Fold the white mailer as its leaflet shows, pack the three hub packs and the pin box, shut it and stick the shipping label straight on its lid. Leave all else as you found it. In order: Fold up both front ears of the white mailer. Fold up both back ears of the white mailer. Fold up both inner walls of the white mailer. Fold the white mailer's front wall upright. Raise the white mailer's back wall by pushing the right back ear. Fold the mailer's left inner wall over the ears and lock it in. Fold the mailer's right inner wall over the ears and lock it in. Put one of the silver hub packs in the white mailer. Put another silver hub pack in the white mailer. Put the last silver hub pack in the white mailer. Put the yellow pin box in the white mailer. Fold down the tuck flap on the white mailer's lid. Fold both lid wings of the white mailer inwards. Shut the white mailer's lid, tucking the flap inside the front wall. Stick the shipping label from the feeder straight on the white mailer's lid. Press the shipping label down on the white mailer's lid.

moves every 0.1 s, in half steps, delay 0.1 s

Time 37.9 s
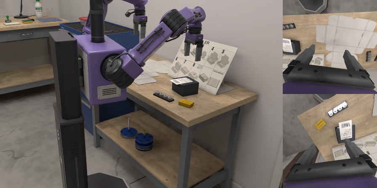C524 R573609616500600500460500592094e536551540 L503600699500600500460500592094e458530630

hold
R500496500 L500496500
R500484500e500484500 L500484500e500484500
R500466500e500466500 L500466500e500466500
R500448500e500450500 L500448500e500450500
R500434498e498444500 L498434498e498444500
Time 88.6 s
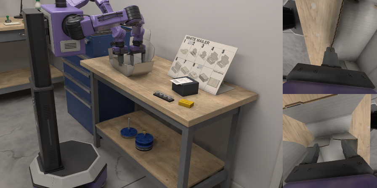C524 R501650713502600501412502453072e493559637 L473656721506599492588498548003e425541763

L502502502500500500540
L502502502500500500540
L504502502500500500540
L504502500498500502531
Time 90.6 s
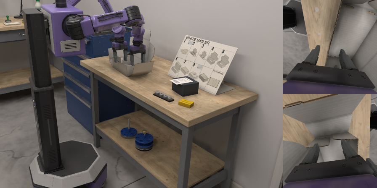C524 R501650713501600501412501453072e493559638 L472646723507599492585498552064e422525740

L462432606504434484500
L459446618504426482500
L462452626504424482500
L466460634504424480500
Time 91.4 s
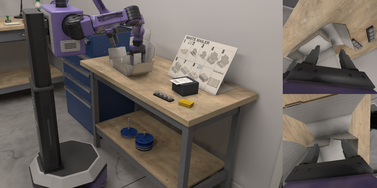C524 R501650713501600501412501453072e493559638 L460629764529595512519482597064e399508741

L493500657506434483500
L493500657506434483500
L492508653507436485500
L493532639507442485500
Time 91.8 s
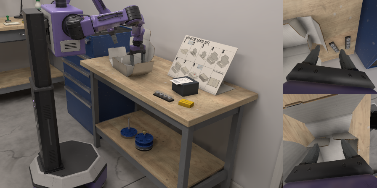C524 R501650713501600501412501453072e493559638 L458628790531591526479480596064e401510745

L496564613507452489500
L501604570505470493500
L508620523502486498500
L521598472500496498500
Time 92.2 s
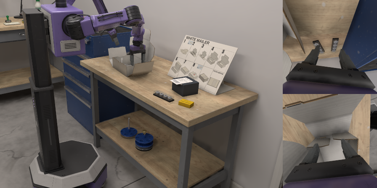C524 R501650713501600501412501453072e493559638 L457639808528589536454480586064e411518752

L536554436498500496500
L543508426494502497500
L541478426489502495500
L541462428481500492500
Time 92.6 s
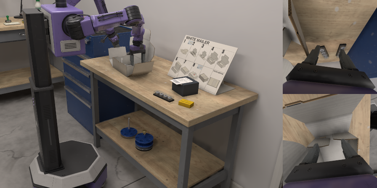C524 R501650713501600501412501453072e493559638 L463647798530589534453482587064e419526751

L545460421475500486500
L552466413468500483500
L555480404464502481500
L559500398464502481500
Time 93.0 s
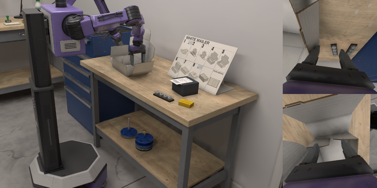C524 R501650713501600501412501453072e493559638 L470641785537590522452498588064e414520750

L559520398468500483500
L557538400475500488500
L552548411
L540548434498502500500
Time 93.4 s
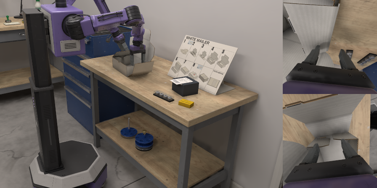C524 R501650713501600501412501453072e493559638 L479644768545589506453518586064e412522757

L526544457511502505500
L514542479519500510500
L505542493523500512500
L499544508521500512500
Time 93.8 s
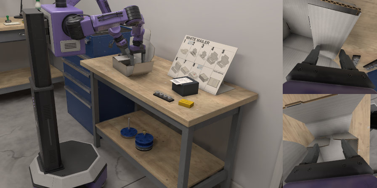C524 R501650713501600501412501453072e493559638 L483650761543590510453513587064e421527748

L492546521517500510500
L487550529511500507500
L485552534
L488550525
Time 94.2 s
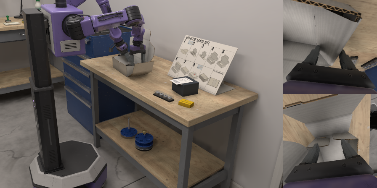C524 R501650713501600501412501453072e493559638 L482658763538590520452501588064e428532738

L494544517
L499528508
hold
hold
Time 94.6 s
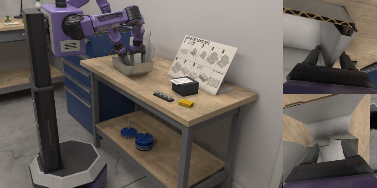C524 R501650713501600501412501453072e493559638 L480665766538591520452500588064e431537742

hold
R502514500498500502485 L502504502500500500460
L502504502500500500460
L502504502500500502460
L500502504500500502490
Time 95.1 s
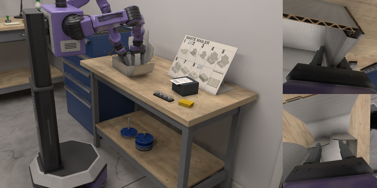C524 R501651713500600501412501453057e493559638 L480665765538590520453501588029e431538743

L502504500502500502491
L502502500502500502491
L502502498502502500493
L502502498500502500493
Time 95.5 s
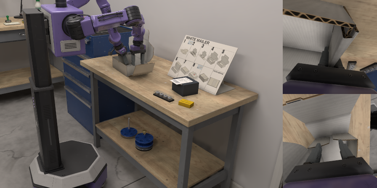C524 R501651713501600500412501453056e493559638 L480665766537591520452501588014e431538743

L502502498500502500494
hold
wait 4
L502506498502502500506
L502508498502502502500
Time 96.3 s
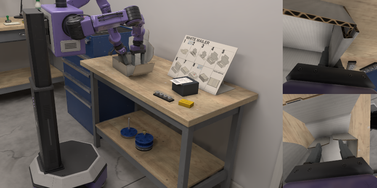C524 R501651713501600500412501453056e493559638 L480665766537591520452500588013e431538742

L502514500
L502520500
L502530500
L502540500
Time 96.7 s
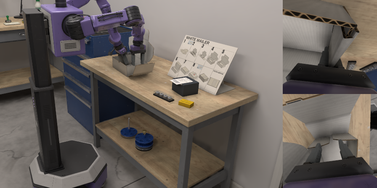C524 R501651713501600500412501453057e493559638 L480665766537591521452499588013e431538741

L502540500
hold
hold
hold
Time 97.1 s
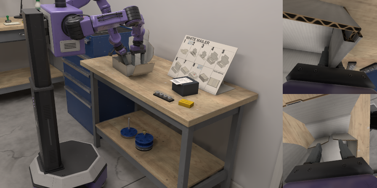C524 R501651713501600500412501453056e493560638 L480666766537591521452499588014e432539742

R502482498502506500508 L504522498
R505448491504514498500 L504514498498502498500
R516410480507528493500e495438450 L504512498
R527390469511542491500
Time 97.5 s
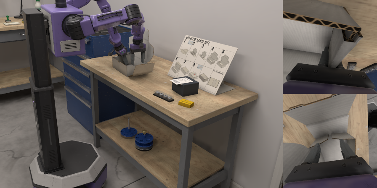C524 R501648712501600501410501456064e493557636 L480666766536591521452499588014e432539741

R538410452515556489500
R547442441517566486500
R552472433517572484500
R554486433519574484500e484462433
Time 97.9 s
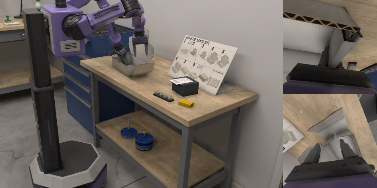C524 R507632703511599509401512489064e491545624 L480666766537591520452500588014e431539742

R554492431519574484500e482468437
R556494431519574484500e483472443
R556494431518574482500e480470454
R556494431518574482500e478470462
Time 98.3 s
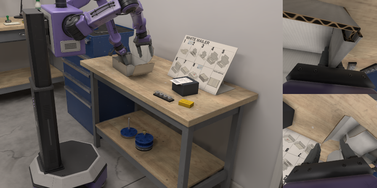C524 R516630691525596512408520533064e488539613 L480666766537591520452500588014e431539742

R554494431518574482500e479472470
R554498431518574482500e482476476
R552522437519570484500e491488491
R547554443517562486500e505506510
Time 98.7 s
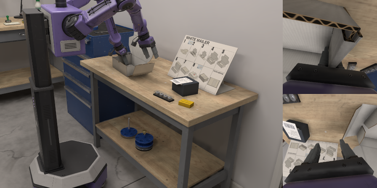C524 R525629679540591508433523571064e484534607 L480666766537591520452500588014e431539742

R533594463511544491500e523530532
R513620489e535550549
R486602527e532546563
R468562561502500502500
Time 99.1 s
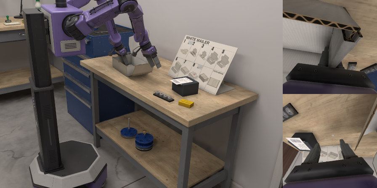C524 R530641673546589504454520586064e487538611 L480666766537591520452500588014e431539742

R461512576506498503500
R461482574511500505500
R463462574517500508500
R459456578523500514500e496490496
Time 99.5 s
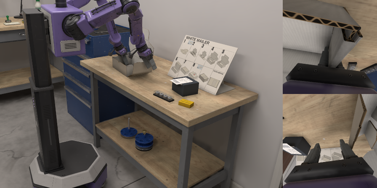C524 R523646685544589507454516587064e489541621 L480666766537591520452500588014e431539743

R454462591532498517500e501502494
R451476597534498519500e506512499
R449498601534500519500e510522517
R447516603532500517500e513532533
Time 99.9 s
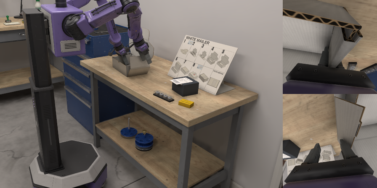C524 R515640700536590523453497588064e489540621 L480666766537591520452500588014e431539743

R449536603525500514500
R451548595517498510500
R461548574504498504500
R472544549492498497500
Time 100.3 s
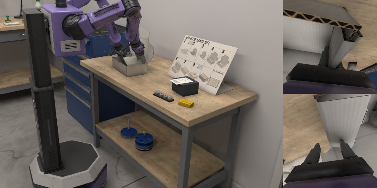C524 R507646717529589535454481587064e490545629 L480666766537591520452500588014e431539743

R486540525483500490500
R497544510477500488500
R506546495477500488500e491520549
R513546485481500490500
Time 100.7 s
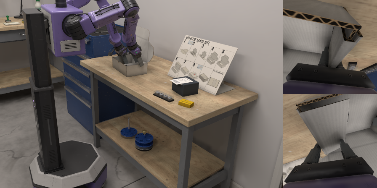C524 R504652721534590526453492588064e489548641 L480666766536591520452500588014e431539743

R516548472487500493500
R517550468
R516550474
R510546483
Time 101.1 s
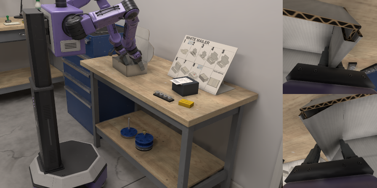C524 R506660717537591520453500588064e488552645 L480666766536591520452500588014e431539743

R507532491
R504518498
hold
hold
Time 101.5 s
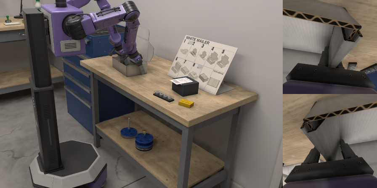C524 R507665715537591520453500588064e489555646 L480666766536591520452500588014e431539743

R502502502500500500460
R502502502500500500460
R502502500500500500460
R507504493498500498472
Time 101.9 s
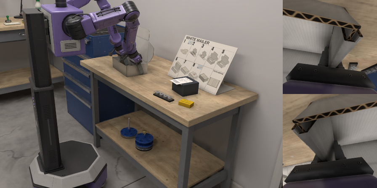C524 R507665716537591521453499588028e489555646 L480666765537591519453500588014e431539742

hold
R500506502498500500500
hold
hold
hold
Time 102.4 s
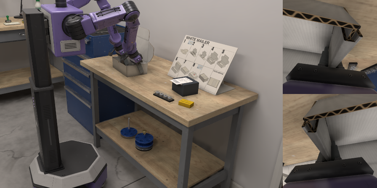C524 R507665715538590520452500588013e489555646 L480666766536591519452500588014e431539743

R502508502498500500506
R502512502
R502516502
R502524502
R502534502498502500500 L502520504504500498500
